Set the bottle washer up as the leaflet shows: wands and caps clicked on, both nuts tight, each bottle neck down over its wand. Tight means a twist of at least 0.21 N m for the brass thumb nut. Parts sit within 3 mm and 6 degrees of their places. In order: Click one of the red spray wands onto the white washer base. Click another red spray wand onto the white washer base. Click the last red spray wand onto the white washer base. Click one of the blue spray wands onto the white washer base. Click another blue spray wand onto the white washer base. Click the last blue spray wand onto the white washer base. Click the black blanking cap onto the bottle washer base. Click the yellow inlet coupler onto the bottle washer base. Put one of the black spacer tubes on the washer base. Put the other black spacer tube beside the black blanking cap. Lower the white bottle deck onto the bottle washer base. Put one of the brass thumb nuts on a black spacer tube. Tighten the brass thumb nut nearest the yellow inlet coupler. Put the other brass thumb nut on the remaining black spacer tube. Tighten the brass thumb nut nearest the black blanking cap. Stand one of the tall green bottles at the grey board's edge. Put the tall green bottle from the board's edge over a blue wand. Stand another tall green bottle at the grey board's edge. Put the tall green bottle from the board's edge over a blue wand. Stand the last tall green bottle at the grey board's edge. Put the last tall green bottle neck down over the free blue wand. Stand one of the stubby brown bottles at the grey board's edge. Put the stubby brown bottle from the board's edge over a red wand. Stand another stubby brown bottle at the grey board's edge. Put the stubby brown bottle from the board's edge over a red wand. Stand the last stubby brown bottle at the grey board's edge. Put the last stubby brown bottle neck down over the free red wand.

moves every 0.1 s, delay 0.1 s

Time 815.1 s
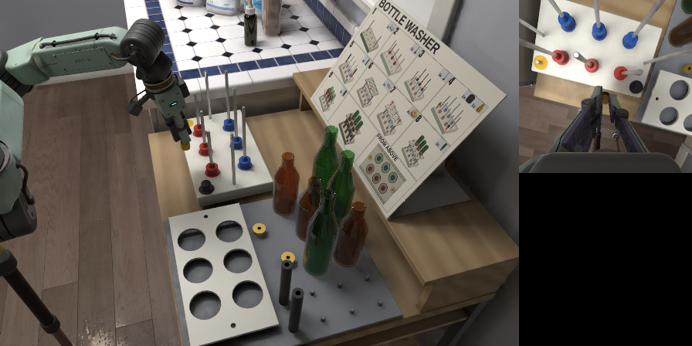C545 R459656448518598509551499414010e361625450

R486493551501503500500e490506497
R489498553501502500500e494503498
R494505553502502499500e499505500
R499512550502502499500e506507503
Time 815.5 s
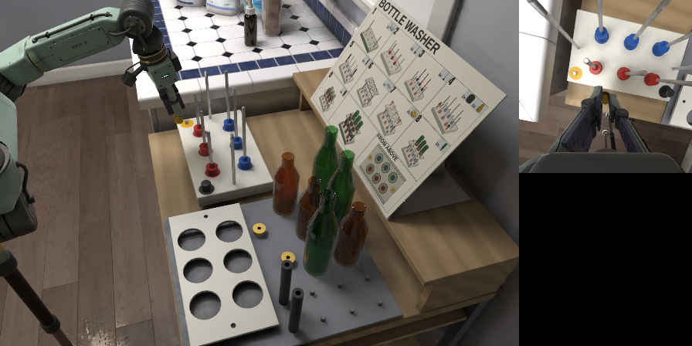C545 R453654471518598509547499412010e359627449

R502518544501502499500e508511504
R503523531e506512503
R503526517502501500500
R502521506
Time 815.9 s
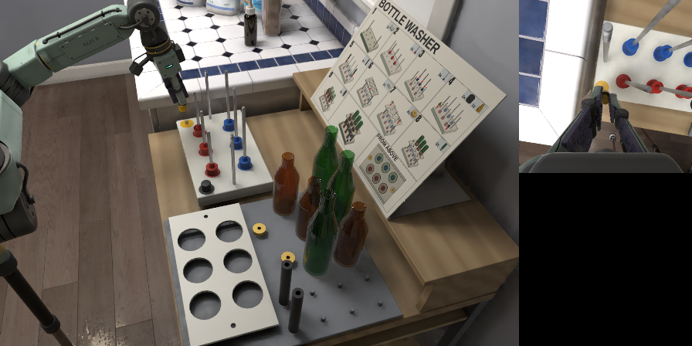C545 R453665488519598509545499411010e361632450

R501514501
R500507499
hold
hold
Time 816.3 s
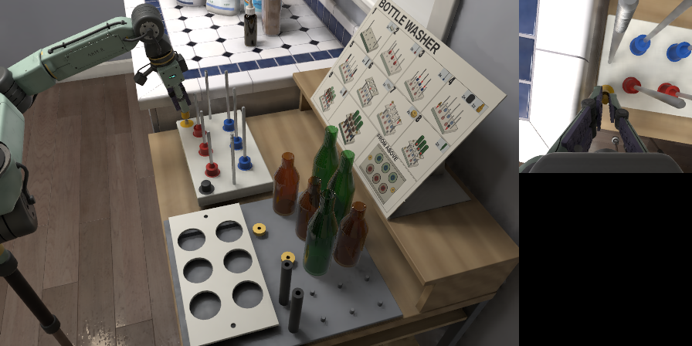C545 R453668488519598510545500410010e361635450

R500500500
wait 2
R500501500
R501503499
R502505498
R501506499
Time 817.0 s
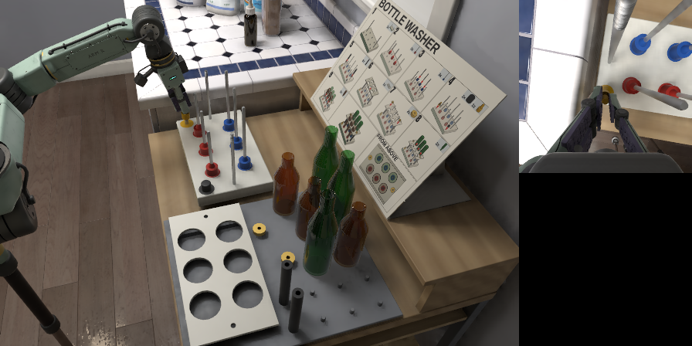C545 R454670488519598510545500410010e361635450

R500506500
R500506500
R500505500
R500506500
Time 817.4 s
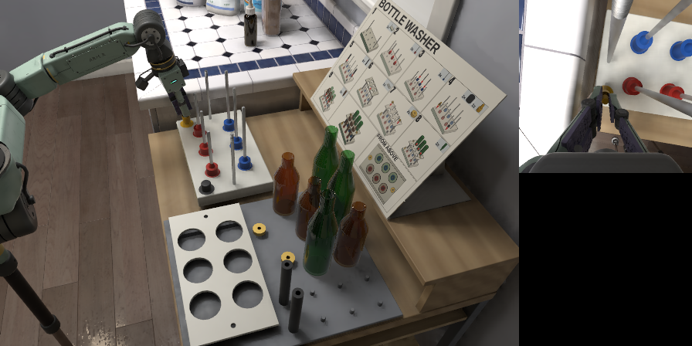C545 R454672488519598510545500410010e361637450

R500506501
R500506501
R501505500
R501504500
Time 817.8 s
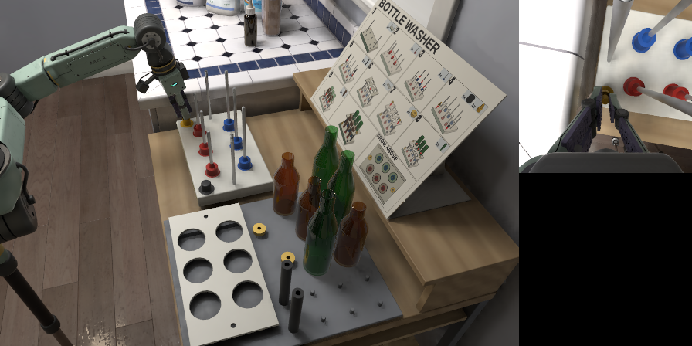C545 R454674488519598510545500411010e361638450

hold
hold
R500501500
hold
hold
hold
R500500500
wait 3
R500500500500500500530
hold
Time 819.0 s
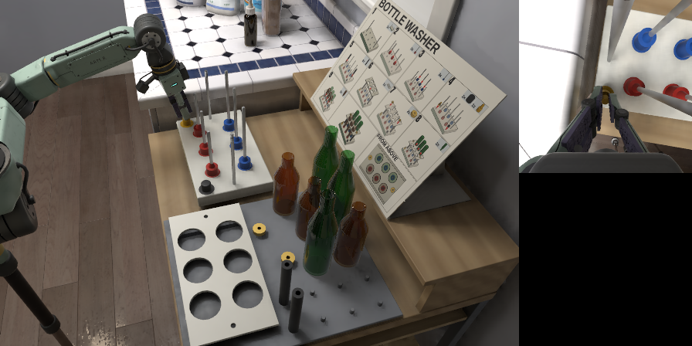C545 R454674488519598510545500411010e361638450

hold
hold
hold
hold
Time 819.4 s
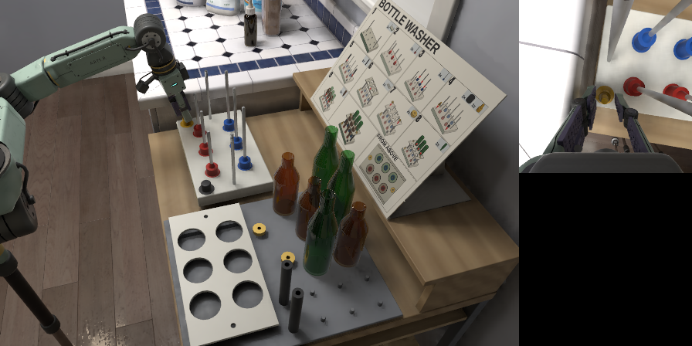C545 R454674488519598510545500411039e361638450

hold
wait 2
R500492499
R500481497
R495473485500502500500
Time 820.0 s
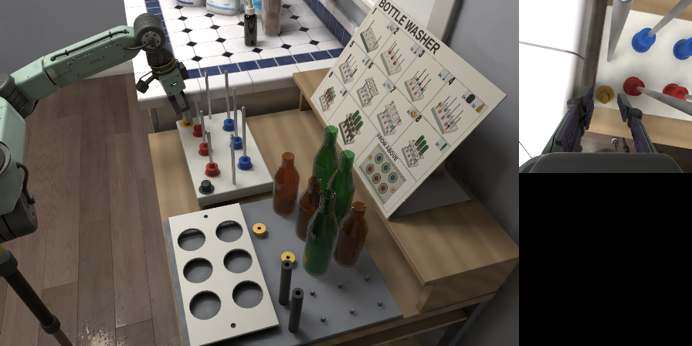C545 R454670487520598510545500411040e361637450

R489471469501505500500e485488494
R488474455501506499500e482489492
R492478444500507499500e485493493
R502483440500508500500e494492497
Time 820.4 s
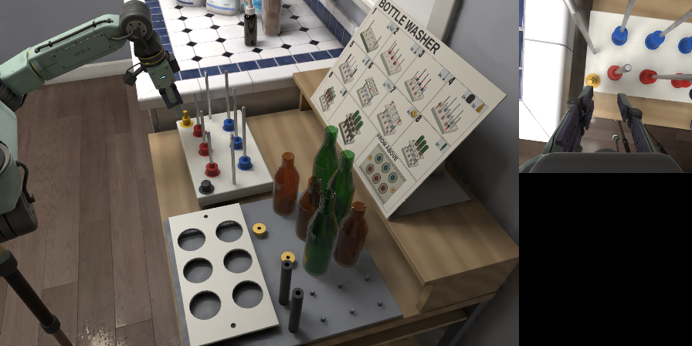C545 R450660472521597510538501408040e354632447

R512486438499508500500e505489502
R521490440498507500500e517488507
R527490441499507499500
R530493443499506499500
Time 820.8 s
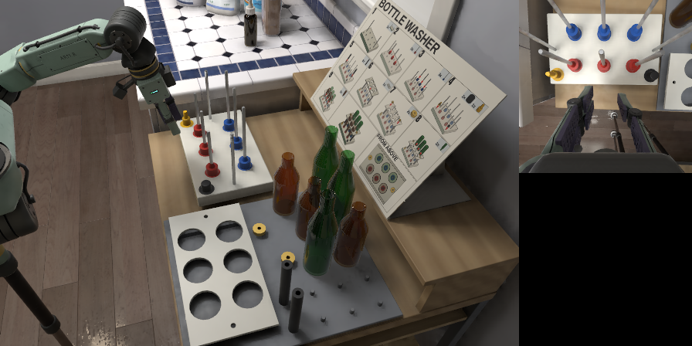C545 R456654446523597508528501404040e360627449

R532495442498506499500e541485511
R533496441498506499500e545481509
R533495441499506499500e550478506
R531494442499507499500e552480503
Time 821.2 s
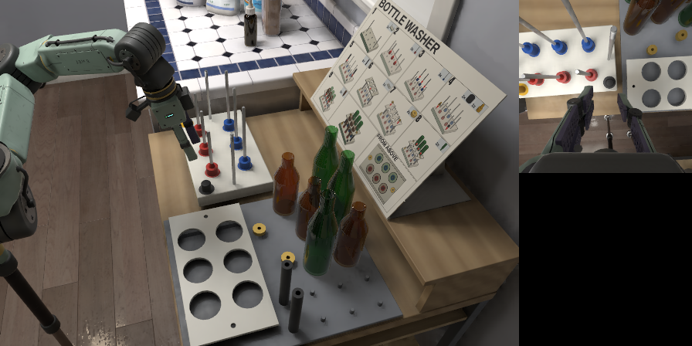C545 R470651421524597505520500402040e380618453

R529493441499507498500e553480499
R529492444499507498500e553479494
R533491444500507498500e559478489
R535492445500506498500e560479484
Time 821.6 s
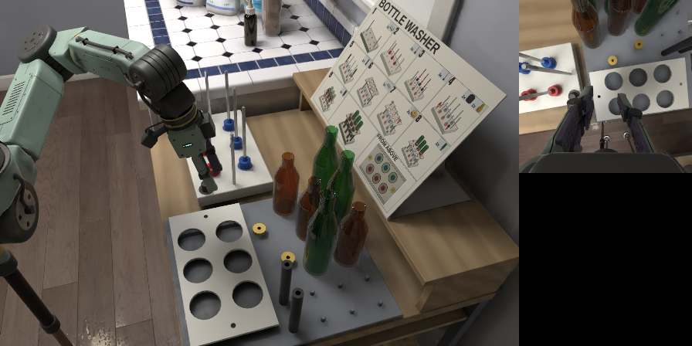C545 R484648396526596502509500400040e405608451

R535494445499506498500e558482479
R536497447499506498500e560494477
R538500450499506498500e562506475
R537505454500506498500
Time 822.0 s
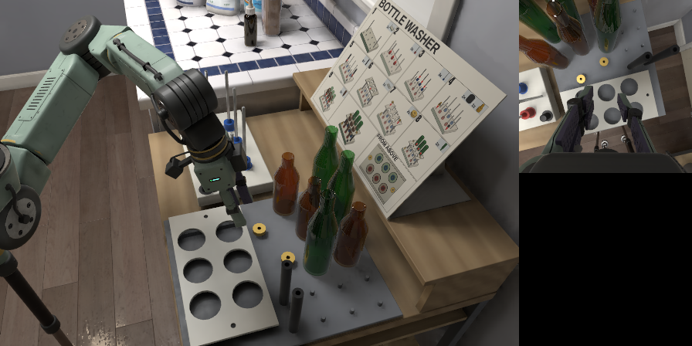C545 R500646372528596500500500400040e432604441

R534509461500505498500
R526515474
R518523486
R512527495499501499500
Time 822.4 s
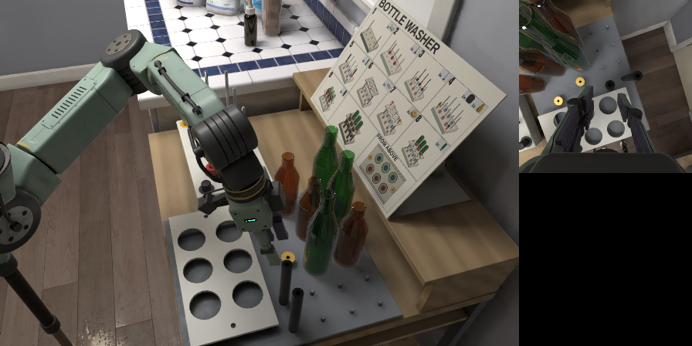C545 R513651357529596499495500400040e447607433

R509527499e505512501
R508527500e504511501
R507528500e505512500
R507526500e505511499
